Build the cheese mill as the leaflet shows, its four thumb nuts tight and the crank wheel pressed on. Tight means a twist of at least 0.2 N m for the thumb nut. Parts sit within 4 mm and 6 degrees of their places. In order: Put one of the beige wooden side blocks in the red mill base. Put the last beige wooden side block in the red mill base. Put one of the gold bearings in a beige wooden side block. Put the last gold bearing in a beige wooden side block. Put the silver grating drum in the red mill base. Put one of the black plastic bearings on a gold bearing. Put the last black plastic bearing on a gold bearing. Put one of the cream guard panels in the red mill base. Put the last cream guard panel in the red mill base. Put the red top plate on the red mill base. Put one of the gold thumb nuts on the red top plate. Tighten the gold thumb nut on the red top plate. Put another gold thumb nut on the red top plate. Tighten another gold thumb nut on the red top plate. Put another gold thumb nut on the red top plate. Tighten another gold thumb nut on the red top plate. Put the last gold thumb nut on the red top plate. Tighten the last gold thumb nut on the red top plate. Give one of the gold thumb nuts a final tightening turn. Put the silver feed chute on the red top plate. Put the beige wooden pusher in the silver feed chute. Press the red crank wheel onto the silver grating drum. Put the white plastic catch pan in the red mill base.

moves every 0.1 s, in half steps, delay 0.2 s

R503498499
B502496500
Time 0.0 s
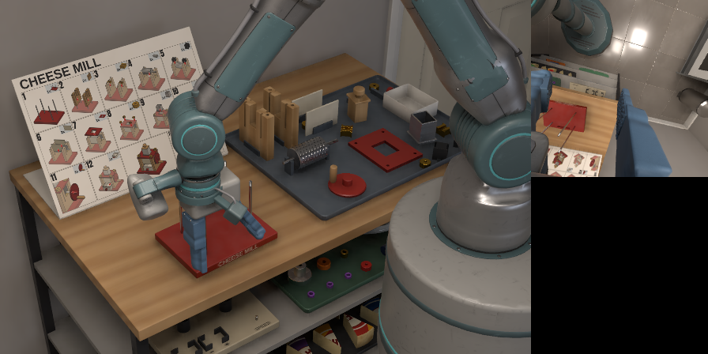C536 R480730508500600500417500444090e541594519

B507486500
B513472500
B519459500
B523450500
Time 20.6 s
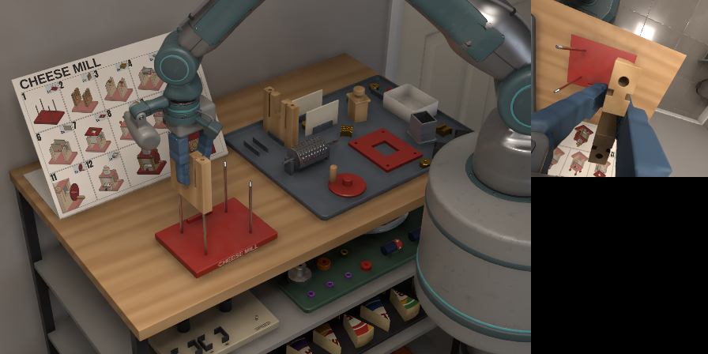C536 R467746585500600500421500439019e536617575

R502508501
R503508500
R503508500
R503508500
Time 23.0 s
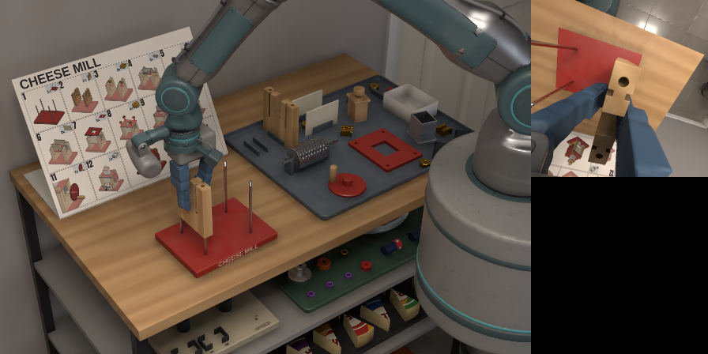C536 R466762585500600501421501439019e530626576

R503508500
R503508500
R503508500
R503508500
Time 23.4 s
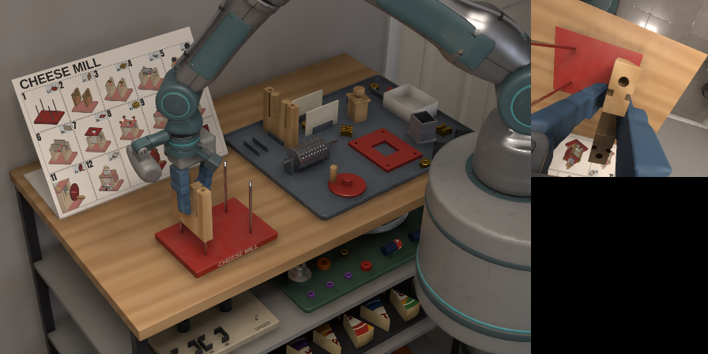C536 R466764585500600501421501439019e529628576

R503508500
R503508500
R503508500
R503506500
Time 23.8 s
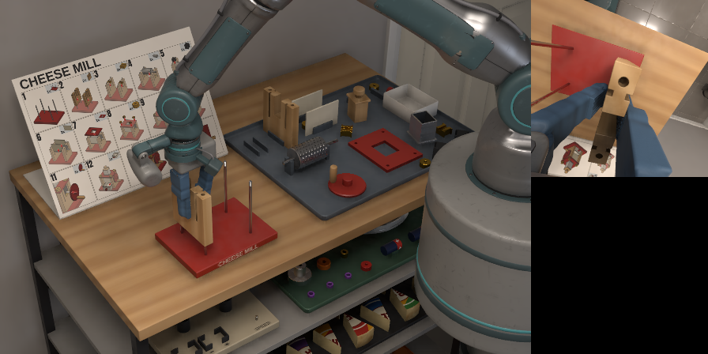C536 R466767585500600501421501439019e528629576

R503506500
R503508500
R503510500
R501508498
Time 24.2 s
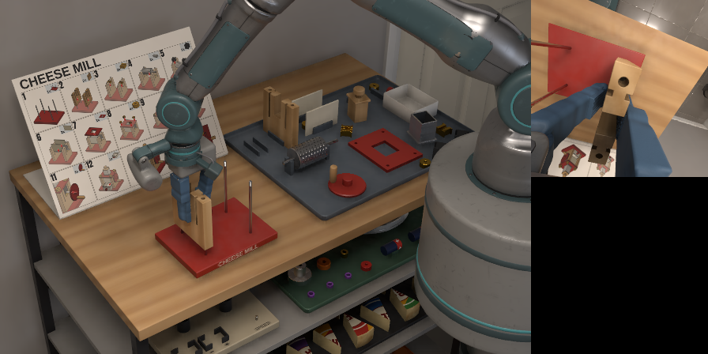C536 R466769585500600501421501439019e527631576

R501508498
R503506500
R503506500
R503506500
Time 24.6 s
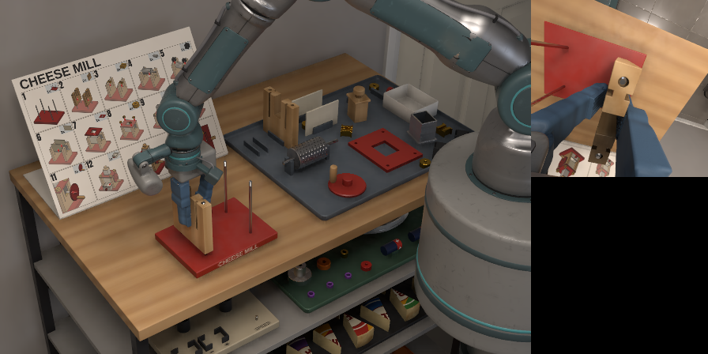C536 R466772585500600501421501439019e526633576

R503506500
R503506500
R503506500
R503506500
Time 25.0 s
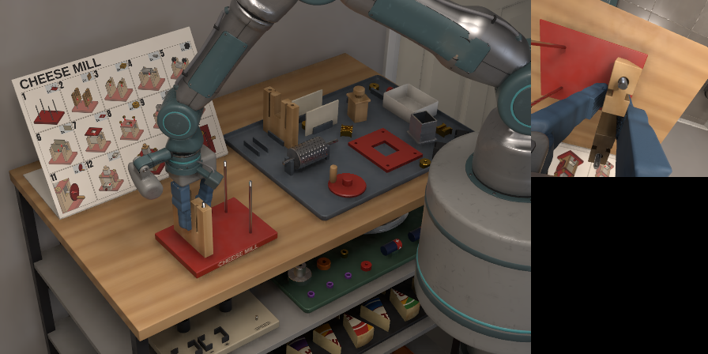C536 R466773585500600501421500439019e525634576

R503496500
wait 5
R503496500500500500514
R503496500500500500513
hold
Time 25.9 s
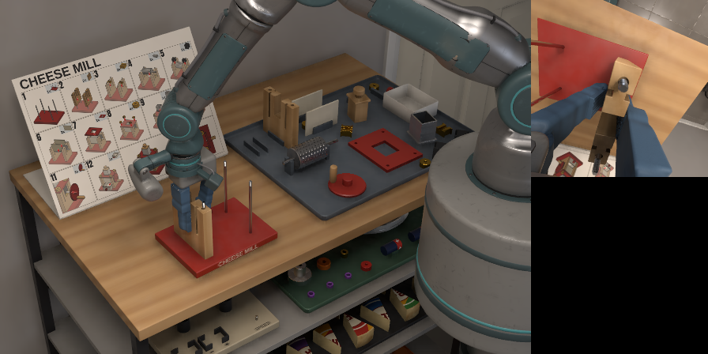C536 R466774585500600501421501439019e525634576

hold
hold
R502496497
R499492494
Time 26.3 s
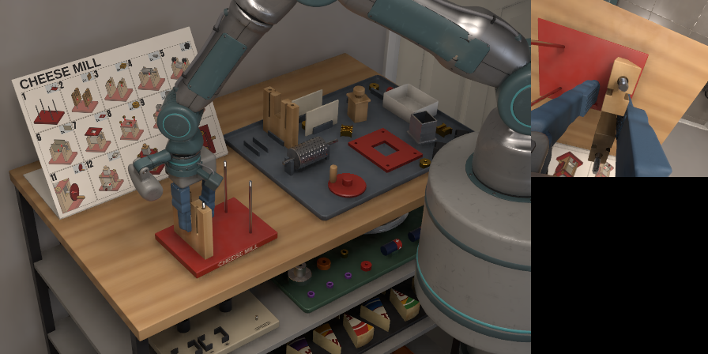C536 R466774585500600501421501439032e525634576

R498480496
R501464498
R504446498
R502430497
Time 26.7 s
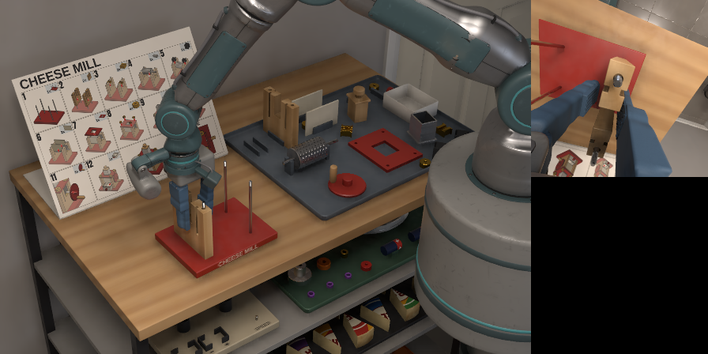C536 R466771585500600501421501439032e526632576

R502422497
R501420498
R503432500
R503450500
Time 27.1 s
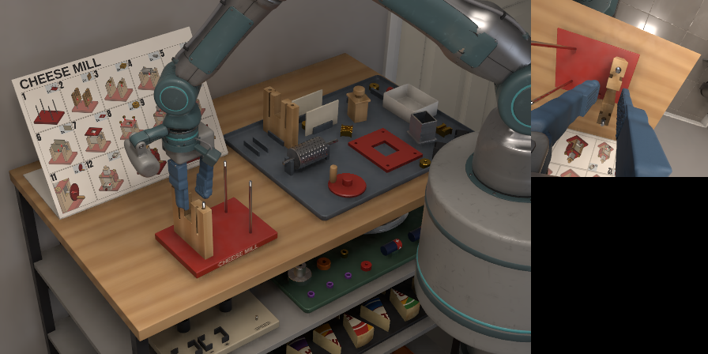C536 R466756584500600501421500439032e532623575

R503472500
hold
hold
hold
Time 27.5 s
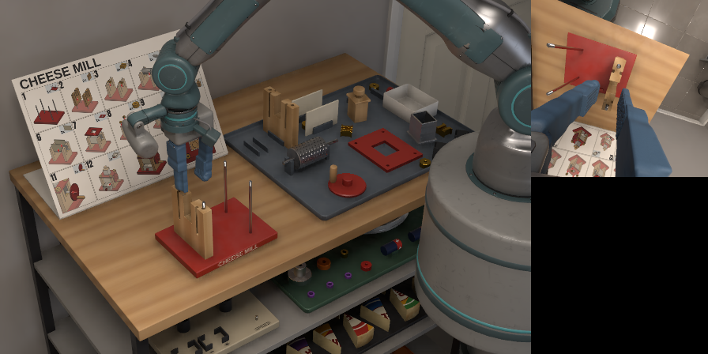C536 R466749584500600501421501439032e535619574

R512490514
R521482532
R532478556
R540480572
R541484581
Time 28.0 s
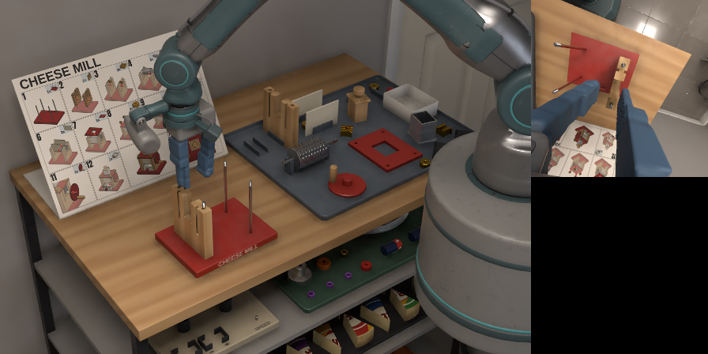C536 R468747588500600501421500439032e537616578

R540492582500502500500
R540496582
R542498580
R543498579
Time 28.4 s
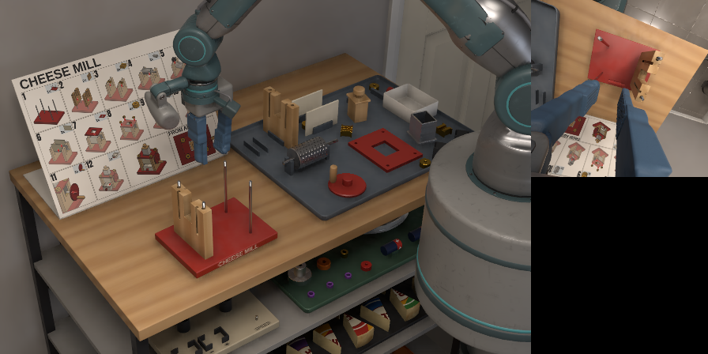C536 R476745605500600500421500439032e542614587

R543498578500502500500
R545498580
R545496579
R546496579
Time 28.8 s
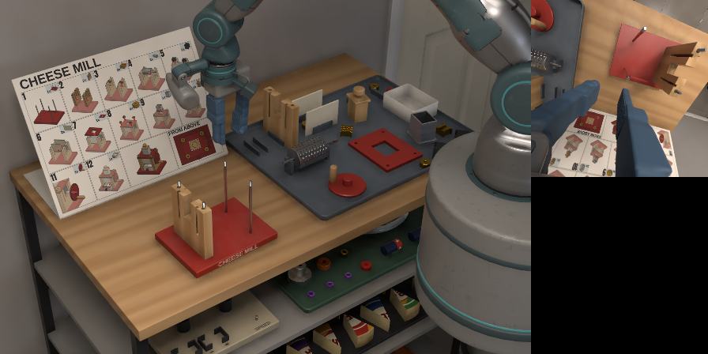C536 R484745622500600500420499440032e546613596

R546496579501502498500
R543498582
R542496584
R541496583
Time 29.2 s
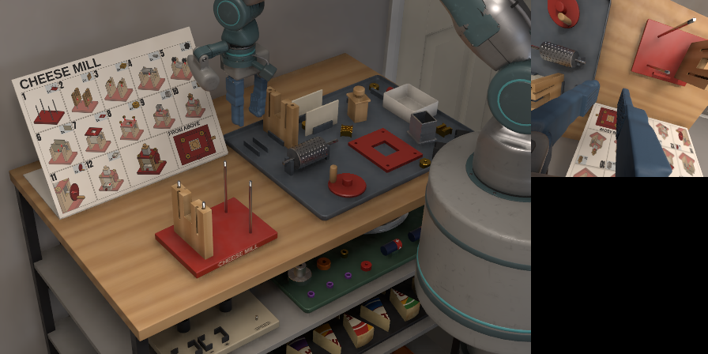C536 R493745639500600499420500440032e551613605

R542498581
R538508580
R535514581
R533518579
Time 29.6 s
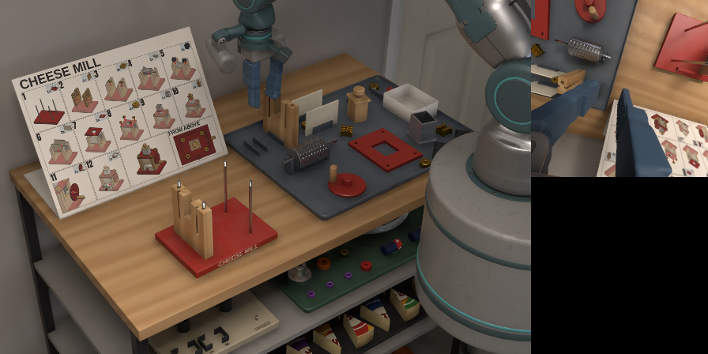C536 R501745656500600499420500440032e555616614

R533518579
R532522578502502501500
R528526573
R520532554
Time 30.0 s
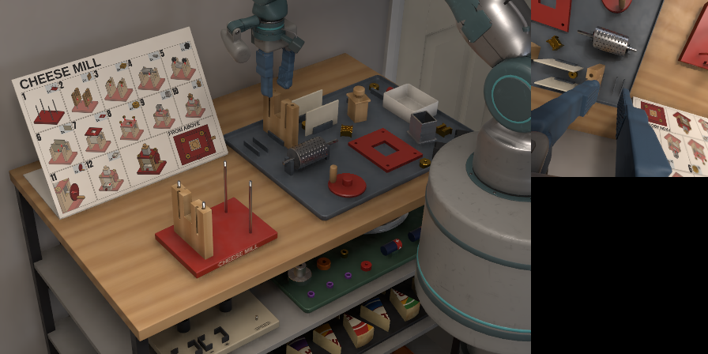C536 R507750673500600499420500441032e557622624

R509534531
R502522511
hold
R501496498
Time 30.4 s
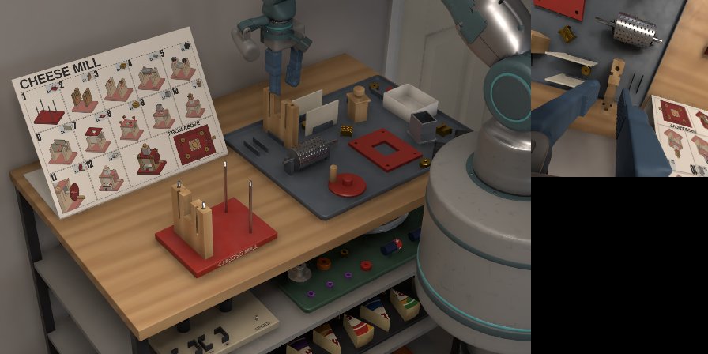C536 R510757684500600499419500441032e557629630

hold
hold
hold
R500498497
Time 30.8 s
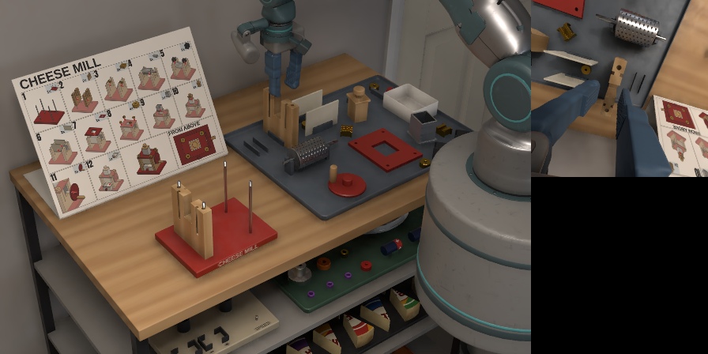C536 R510757684500600500419500441032e557629630

hold
hold
hold
R503506500500500500497
R503514500
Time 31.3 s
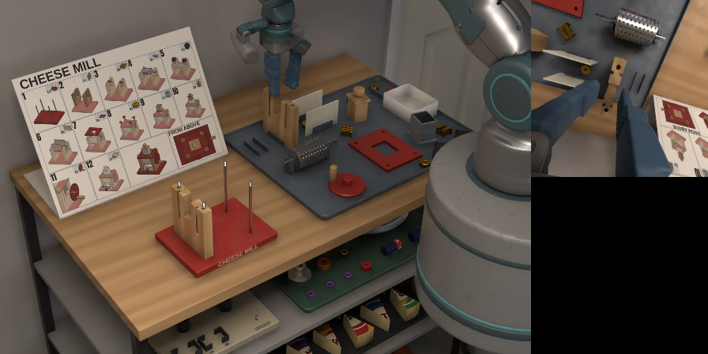C536 R510757683500600500419500441032e557629630

R504526501
R504532501
R506536499
R503536500
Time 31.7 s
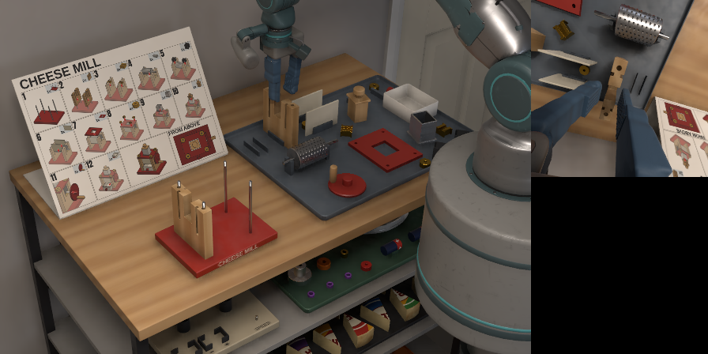C536 R510762684500600500419500441029e556632631

R501536498
R501540498
R501538498
R503534500
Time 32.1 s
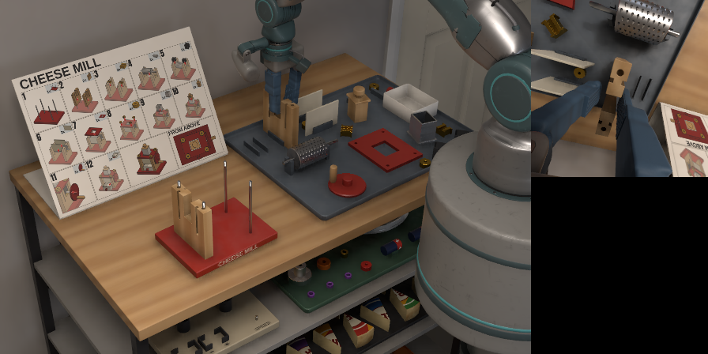C536 R510771684500600500419500441029e554638633

R503526500
R504518501
R502508501
hold
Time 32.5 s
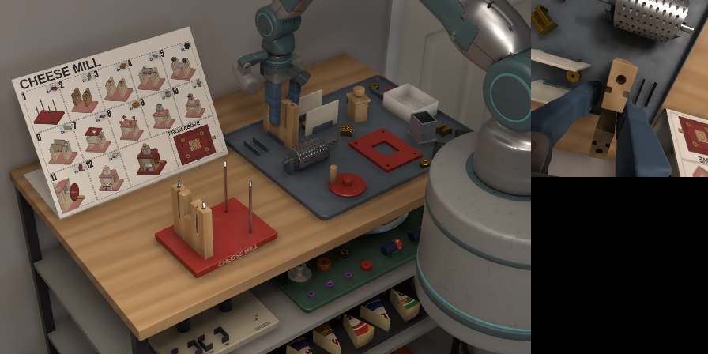C536 R511777684500600500419500441029e553642635

hold
R504498498500500500490
hold
hold
hold
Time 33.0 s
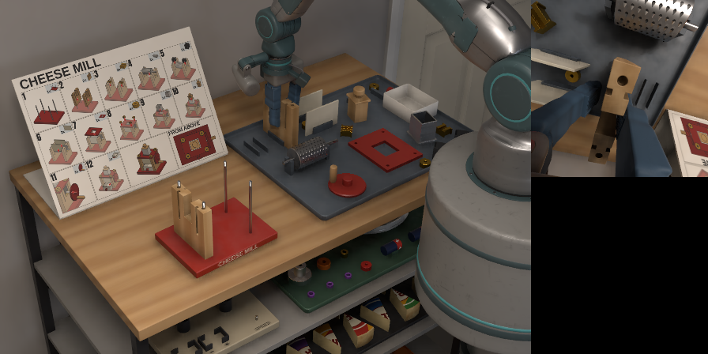C536 R511778684500600500419500441023e553643635

R501496498500500500490
R501496498500500500490
R501496498500500500490
hold
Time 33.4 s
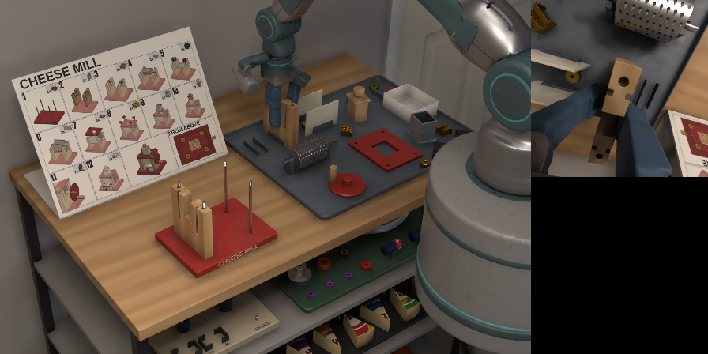C536 R511778684500600500419500441019e553643635

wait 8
R502482497
R504464495
R503442492
R503430490
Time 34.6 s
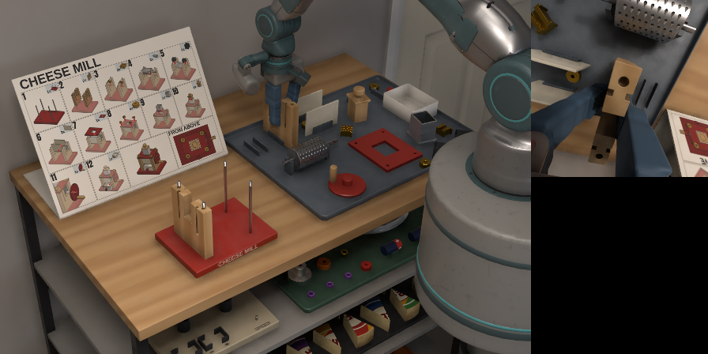C536 R511775684500600500419500441019e554640634

R503426482
R502428477
R500436466
R497444456
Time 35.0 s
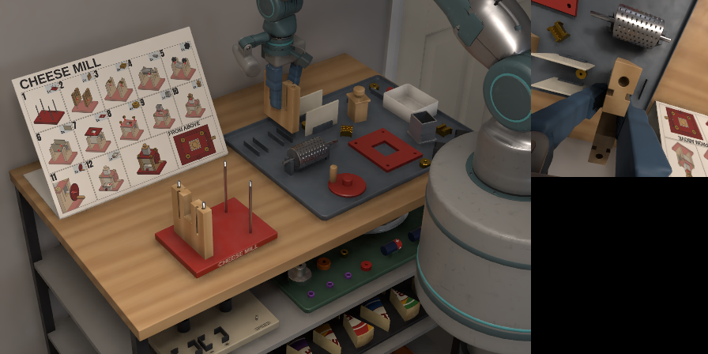C536 R511761681500600500419500441019e556629629

R493454445500498500500
R489458440
R491460438
R490460440498498499500
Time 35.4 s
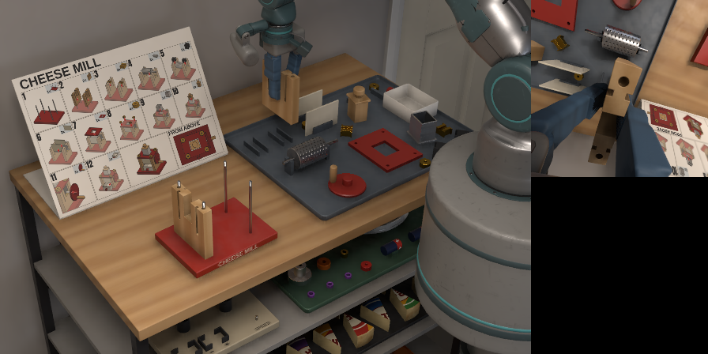C536 R509751670500600501420500440019e558619621

R489460442
R487462440
R489462439500498500500
R489464439
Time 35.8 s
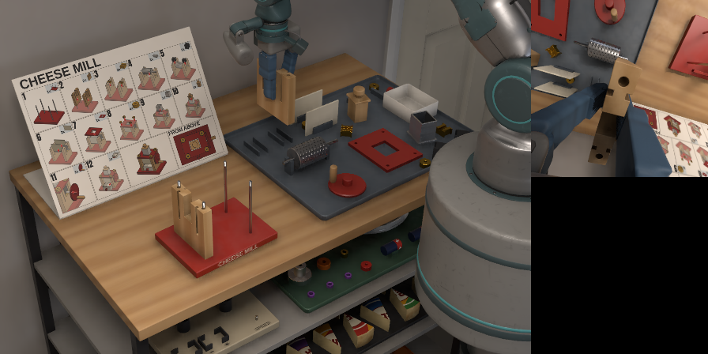C536 R507743658500600500420500440019e558612613

R487466437
R488472437
R483480434
R480490431
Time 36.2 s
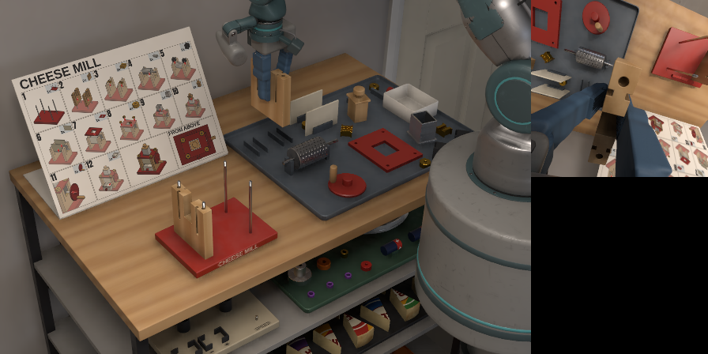C536 R503737645500600501421501439019e559606604

R477494432499498502500
R477496432
R480494431
R481492430
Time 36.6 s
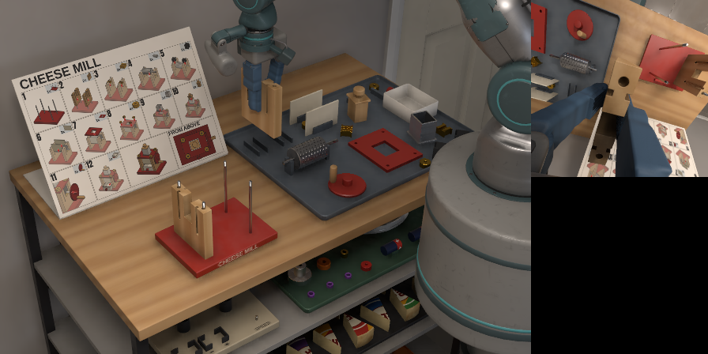C536 R498736631500600500421500439019e557604597

R483490431
R482490432
R480492431
R480494431
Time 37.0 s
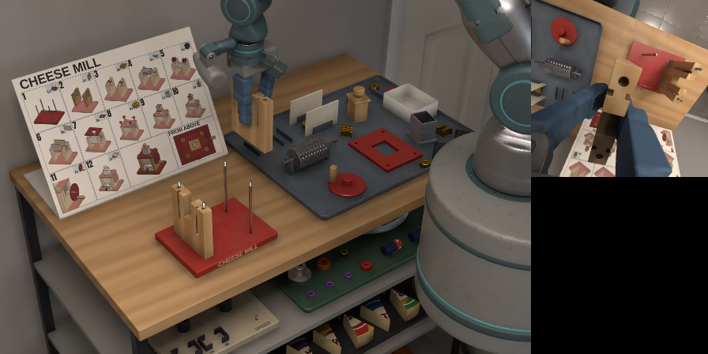C536 R494735617500600501421500439019e555602589

R478500434
R479508443
R487520465
R497526488
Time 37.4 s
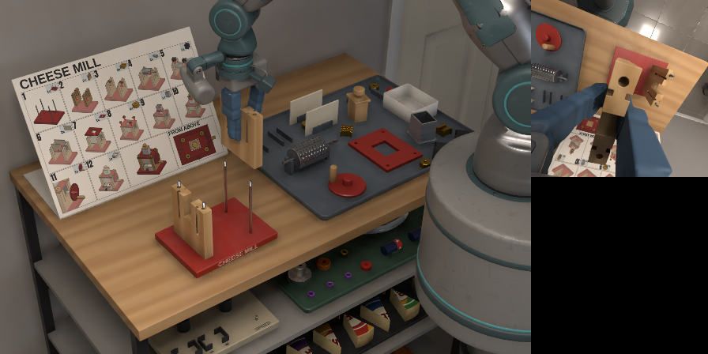C536 R489736603500600500421500439019e552603583

R504518498
hold
R504494498500500500500
hold
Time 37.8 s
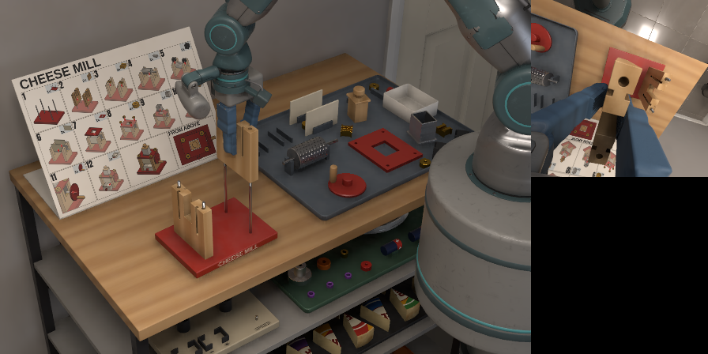C536 R488740602500600500421500439019e550605583

hold
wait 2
R503498500
hold
hold
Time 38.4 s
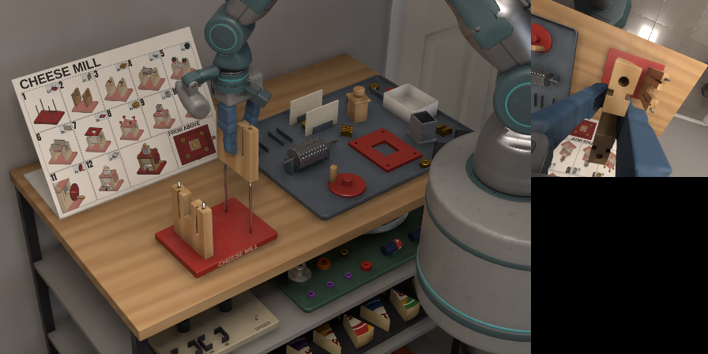C536 R488740602500600500421500438019e550605583

hold
R504498501
R503502502
R503504502
R503506500
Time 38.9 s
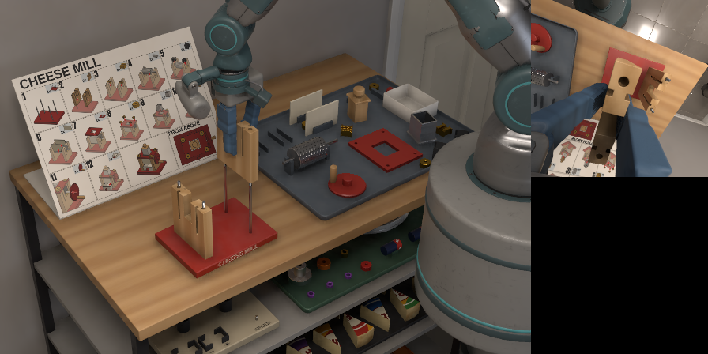C536 R488741602500600500421500438019e550605583

R504506498
R504506498
R503506500
R503506500
